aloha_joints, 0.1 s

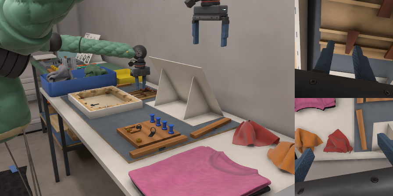R joints -26 127 26 107 120 -76 30, 705 -459 408, 0 0 -100, 0 100 0, 110. L joints 81 36 -92 79 -95 81 122, 917 210 76, -1 -1 -100, 98 -19 -1, 32. Torso joints 688. Base. Camera -107 -1094 530, 61 74 -30, 76 -64 -4
[1.418, 0.632, -1.604, 1.381, -1.661, 1.417, 2.136, 0.29, -0.456, 2.214, 0.453, 1.868, 2.091, -1.328, 0.526, 1.00, 0.688, 0.000, 0.000, 0.000]

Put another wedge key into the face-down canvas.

[1.413, 0.612, -1.604, 1.338, -1.668, 1.408, 2.112, 0.29, -0.454, 2.213, 0.453, 1.871, 2.091, -1.328, 0.527, 1.00, 0.688, 0.000, 0.000, 0.000]
